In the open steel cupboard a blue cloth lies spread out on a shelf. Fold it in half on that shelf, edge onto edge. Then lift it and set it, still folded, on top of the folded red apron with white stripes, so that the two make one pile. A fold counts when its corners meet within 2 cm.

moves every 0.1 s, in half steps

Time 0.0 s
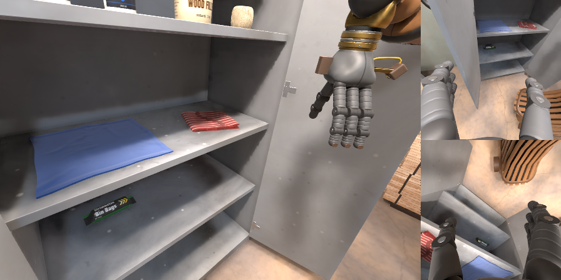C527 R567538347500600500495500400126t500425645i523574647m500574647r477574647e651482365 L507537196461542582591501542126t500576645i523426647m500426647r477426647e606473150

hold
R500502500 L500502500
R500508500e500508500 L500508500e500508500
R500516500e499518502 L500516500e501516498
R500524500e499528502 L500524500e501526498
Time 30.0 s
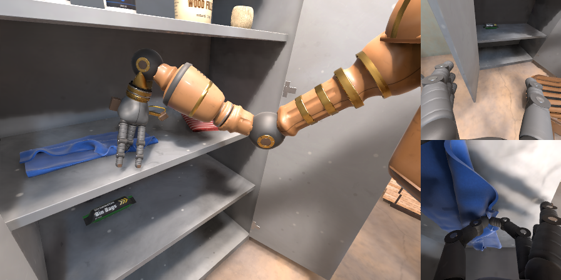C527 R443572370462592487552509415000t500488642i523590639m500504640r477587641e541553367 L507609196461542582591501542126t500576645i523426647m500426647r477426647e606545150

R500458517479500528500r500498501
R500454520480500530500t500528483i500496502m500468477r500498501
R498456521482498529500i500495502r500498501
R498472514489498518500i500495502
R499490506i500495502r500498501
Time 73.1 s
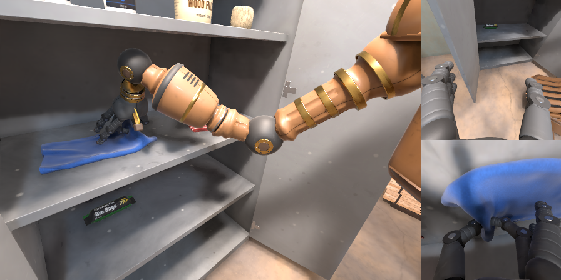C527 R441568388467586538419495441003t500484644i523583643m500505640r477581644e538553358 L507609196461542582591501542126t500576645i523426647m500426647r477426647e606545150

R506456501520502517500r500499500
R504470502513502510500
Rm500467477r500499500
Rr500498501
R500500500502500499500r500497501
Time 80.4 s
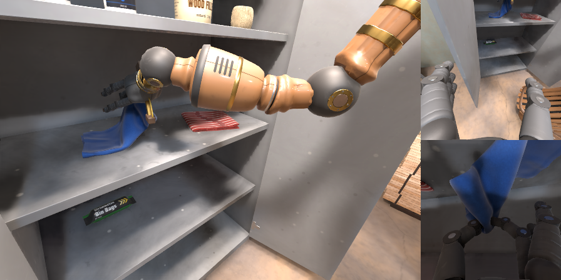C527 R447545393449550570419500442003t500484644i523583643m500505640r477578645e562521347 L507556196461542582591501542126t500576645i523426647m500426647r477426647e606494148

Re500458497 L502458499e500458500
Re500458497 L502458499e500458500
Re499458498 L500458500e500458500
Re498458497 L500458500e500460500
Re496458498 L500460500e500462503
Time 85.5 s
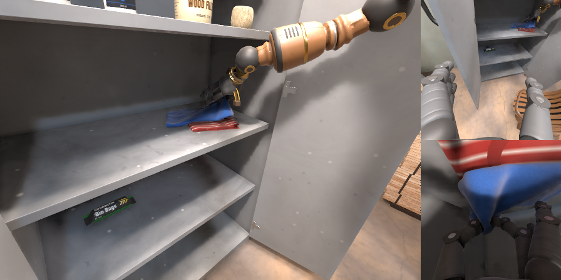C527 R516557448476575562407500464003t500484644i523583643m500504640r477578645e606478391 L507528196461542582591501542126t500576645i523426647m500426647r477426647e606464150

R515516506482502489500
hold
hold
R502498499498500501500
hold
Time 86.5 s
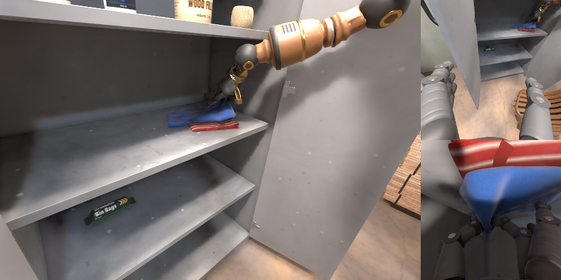C527 R517559448478579558407500464003t500484644i523583643m500504640r477578645e605477394 L507528195461541582591501542126t500576645i523426647m500426647r477426647e606464150

hold
hold
hold
hold
R513500500504504502500
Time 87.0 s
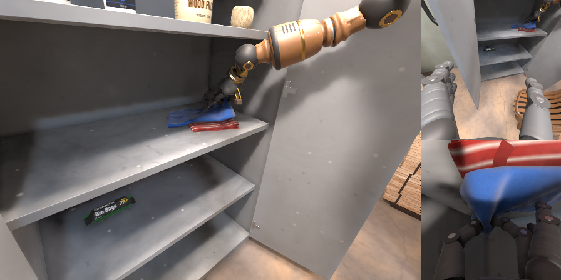C527 R517559448478579558406500465003t500484644i523583643m500504640r477578645e605477394 L507528196461542582591501542126t500576645i523426647m500426647r477426647e606464150

R523502500508506504500
R526502498504506502500
R523500498497508500500t500529484i500499500m500470480
R513498500t500524488m500476487r500499500
R506500501499502498500t500521490i500499500m500480490
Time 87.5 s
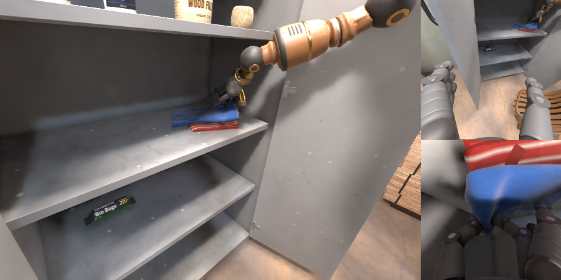C527 R523559448481578560405500470003t500483644i523582643m500504640r477577645e608476394 L507528196461542582591501542126t500576645i523426647m500426647r477426647e606464150

Rt500514494i500505497m500489496r500506497
Rt500501499i500514492m500506503r500514493
Rt500492501i500513491m500518506r500519489
Rt500491501i500512491m500520506r500516489
Rt500490501m500518504r500512491
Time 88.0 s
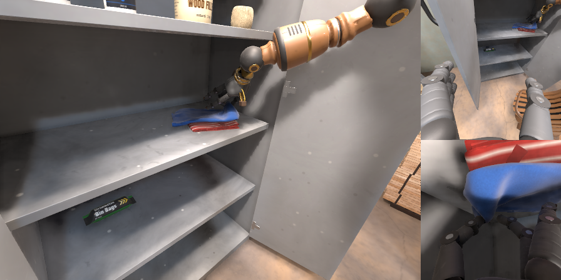C527 R523559448481578560405500470027t500477645i523594636m500521647r477596634e608476394 L507528196461542582591501542126t500576645i523426647m500426647r477426647e606464150

Rt500495501m500507501r500508493
Rt500498500m500501500
Rt500497500m500502499
Rt500492500m500507500
Rm500507500
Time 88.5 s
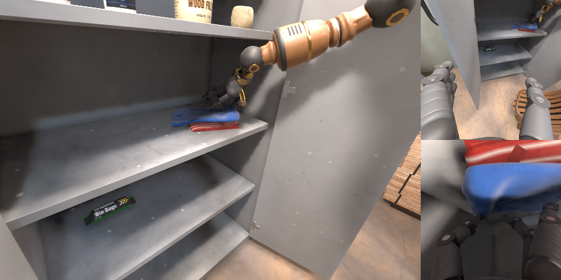C527 R523559448481578560405500470042t500470645i523595635m500529647r477602629e608476394 L507528196461542582591501542126t500576645i523426647m500426647r477426647e606464150

Rm500505500
hold
hold
Rt500496500m500503500
Rt500494500m500505500
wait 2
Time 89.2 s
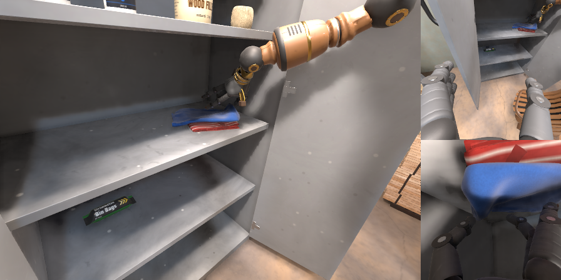C527 R523559448481578560405500470058t500462645i523595635m500537647r477602629e608476394 L507528196461542582591501542126t500576645i523426647m500426647r477426647e606464150

hold
R501498502
R502496499501500502500t500498500m500502500
R498478491511498504500
R496458481518498507500t500496500m500504500
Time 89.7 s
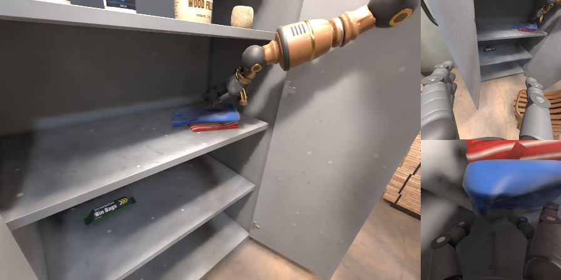C527 R523556447479574564405500469061t500460645i523595635m500539647r477602629e610476394 L507528196461542582591501542126t500576645i523426647m500426647r477426647e606464149

R496454468514500505500
R497460460506502501500t500496500m500504500
R495470451500502500500t500496500m500504500
R497478442494502499500t500496500m500504500
R498484434492502499500t500494500m500505500
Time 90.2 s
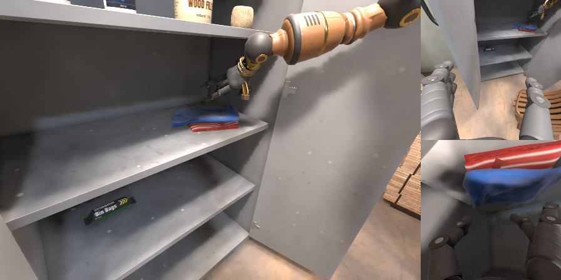C527 R522547435479572566405499470071t500455645i523595635m500544647r477602629e614476392 L507528196461542582591501542126t500576645i523426647m500426647r477426647e606464149

R496488428490500497500t500496500
R493490425493500498500t500494500m500506500
R492492423494500499500
R492492423494500499500t500493500m500507500
R494492429494500499500
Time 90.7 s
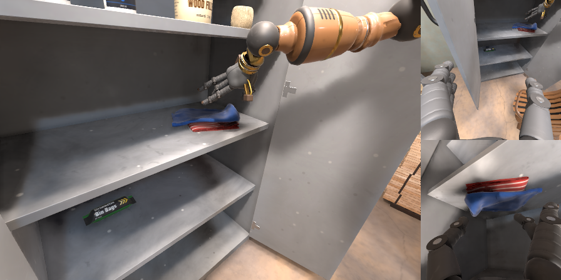C527 R520545413480577560405499470088t500447645i523595635m500552647r477602629e616483382 L507528196461542582591501542126t500576645i523426647m500426647r477426647e606464150

R497494457
hold
R500500500
hold
R497502500500498500500t500502500i500507494m500498500
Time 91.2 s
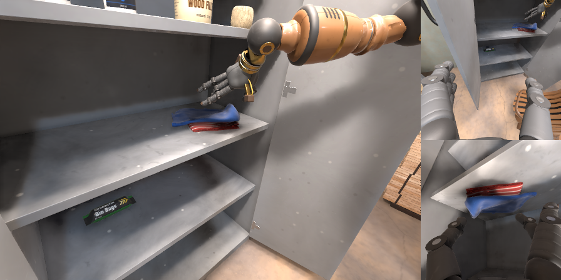C527 R520544409480578560405499470092t500445645i523595635m500554647r477602629e616485378 L507528196461542582591501542126t500576645i523426647m500426647r477426647e606464150

R480506493499484498500t500507500m500492500r500499501
R459512486496470498500t500504500m500498500r500501500
R450514483495464496500t500505500m500493500r500500501
R448516481495464496500t500515499i500499500m500478498r500496504
R448516481496464498500t500501500i500503498m500498500r500499501
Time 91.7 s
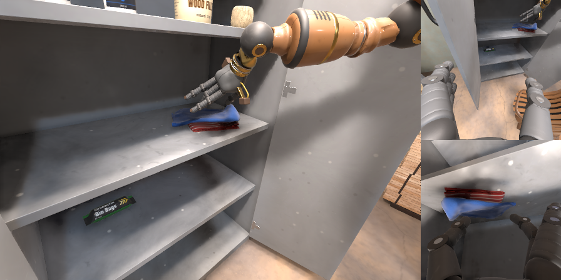C527 R509547405468580551415500447073t500452645i523599632m500543647r477602630e612487376 L507528196461542582591501542126t500576645i523426647m500426647r477426647e606464150

R448516481497462500500t500502500m500495500
R448514481497462500500t500498500i500503498m500507500r500502498
R450516483497462500500i500503497m500501500
R450516483500462500500t500499500m500499500
R450516483500464500500t500505500i500499500m500487499r500500499
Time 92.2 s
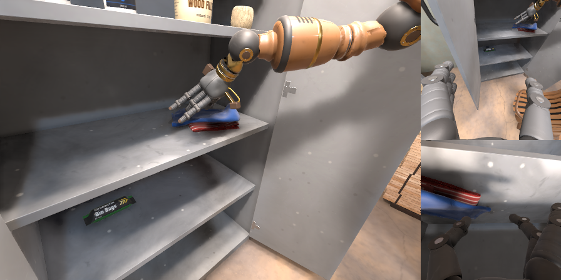C527 R493553399453581534441500419070t500454645i523601630m500541647r477601631e606488375 L507528196461542582591501542126t500576645i523426647m500426647r477426647e606464150

R450514483500464500500t500502500i500501499m500497500r500502498
R450514483500462503500t500514499i500497502m500483497r500500499 L503498500
R450514483501462504500t500502499i500502498m500503500r500504497
R454514485502466503500t500503500i500501499m500499500
R471510492501480502500m500508501
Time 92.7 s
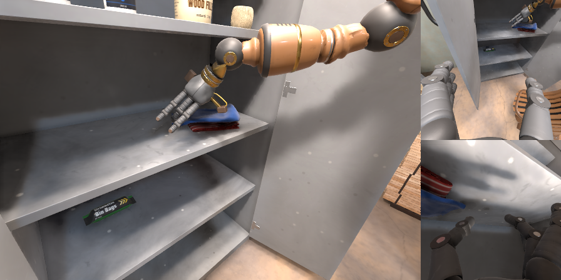C527 R479557395443580518471500404055t500460645i523601630m500533646r477600632e596490374 L507528196461542582591501542126t500576645i523426647m500426647r477426647e606464150

R490502497i500501499
R500498500r500503497
Ri500501500
hold
Rr500503497
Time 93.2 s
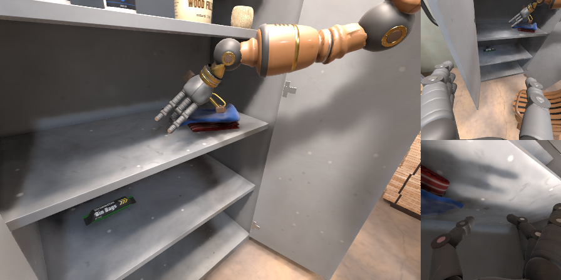C527 R479557395442580517471500404059t500461645i523603628m500537646r477600631e595490374 L507528196461541582591501542126t500576645i523426647m500426647r477426647e606464150

R499500498 L500502500
L502504499
Re501506504 L502506499e500506500
L500510500e499512498
Re504512509 L500514500e499514498
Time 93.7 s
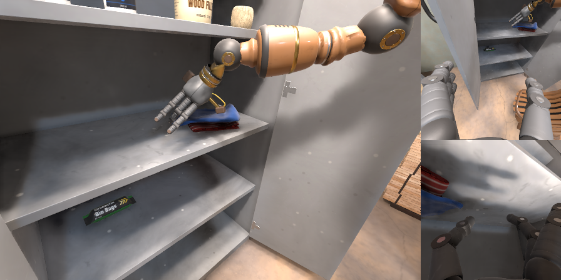C527 R479557394442580517471500404059t500461645i523603629m500537646r477600631e596491374 L507530196461542582591501542126t500576645i523426647m500426647r477426647e606466150

Re504514509 L500516500e500516500
Re504516509 L500520500e500520500
Re504520512 L500524500e500524500
Re505522514 L500528500e500528500
Re505524516 L500530500e502530499
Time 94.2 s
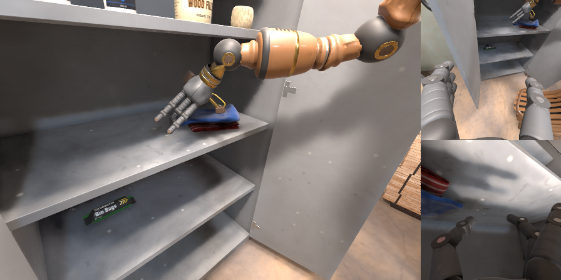C527 R479557394442580517471500404059t500461645i523603629m500537646r477600631e597496377 L507536196461542582591501542126t500576645i523426647m500426647r477426647e606472150

R500496500500498500500e505526516 L500532500e502532499
Re504528519 L500534500e502534499
Re503528518 L500538500e502538499
Re502530519 L500540500e500540500
Re502530519 L500540500e500540500
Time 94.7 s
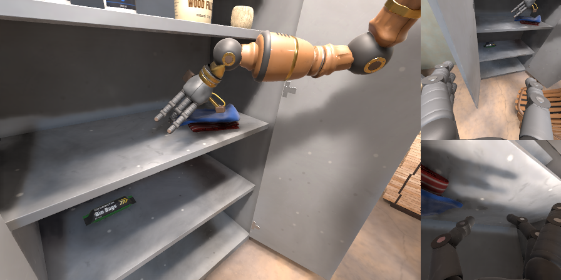C527 R479557394442580517472500404059t500461645i523603629m500537646r477600631e598503382 L507546196461542582591501542126t500576645i523426647m500426647r477426647e606482150

Re503528520 L503542500e500542500
Re500528520 L503542500e501544502
Re496530518 L502544499e501544502
R497500500e497528520 L499546498e500544503
Re497526520 L499546498e500546503
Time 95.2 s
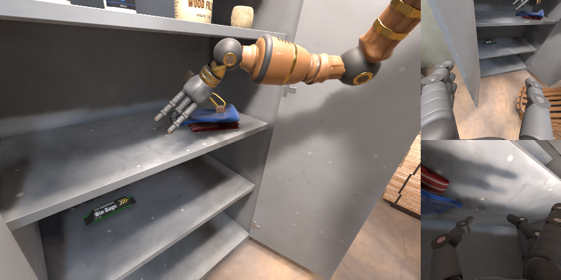C527 R479557394442580517472500404059t500461645i523603629m500537646r477600631e598511387 L507560196461542582591501542126t500576645i523426647m500426647r477426647e606494150

Re498516511 L500526500e500526503
Re498522517 L501524502e501528494
Re495526524 L501538502e502538496
Re495524524 L500540500e500542500
Re494522522 L500538500e499540498
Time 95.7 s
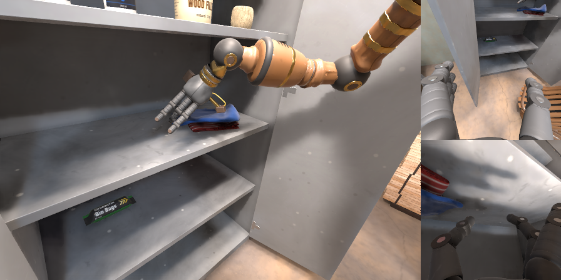C527 R479556394442580517472500404059t500461645i523603629m500537646r477600631e598517392 L507568196461541582591501542126t500576645i523426647m500426647r477426647e606504151

R500500500e494522522 L500538500e499540498
Re494522522 L500538500e499540498
Re494522522 L500536500e500538497
Re494520522 L500534500e501536494
Re490522523 L500534500e501534492
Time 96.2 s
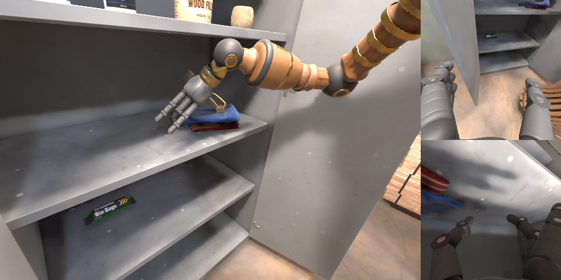C527 R479557394442580517472500404059t500461645i523603629m500537646r477600631e597522398 L507579196461542582591501542126t500576645i523426647m500426647r477426647e606514150

Re494512512 L500528500e501528504
Re493516518 L500526500e501528494
R500502500e492520519 L500524500e502526489
Re494514515 L500520500e501520492
R500500500 L501516502e502518499
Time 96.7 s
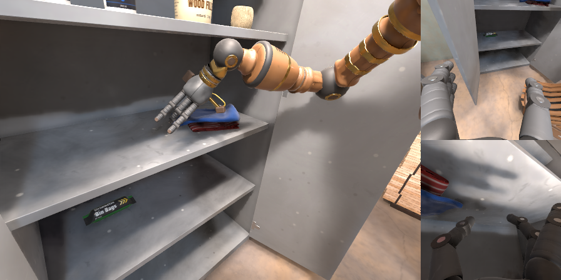C527 R479557394442580517472500404059t500461645i523603629m500537646r477600631e595526403 L507586196461542582591501542126t500576645i523426647m500426647r477426647e606521149

L503514500e501514502
L502510499e501510502
R500502500 L500508500e500508500
hold
hold
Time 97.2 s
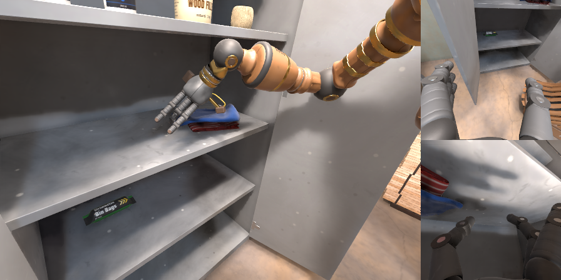C527 R479557394442580517472500404059t500461645i523603629m500537646r477600631e594527404 L507588196461542582591501542126t500576645i523426647m500426647r477426647e606524149

hold
hold
R496508528507506502500t500501500m500499500r500502498
R493518558512510503500t500508499i500499501m500488498r500501499
R492522569513508500500t500503500i500500499m500497500r500502498
R490520570509506496500t500508500m500493501
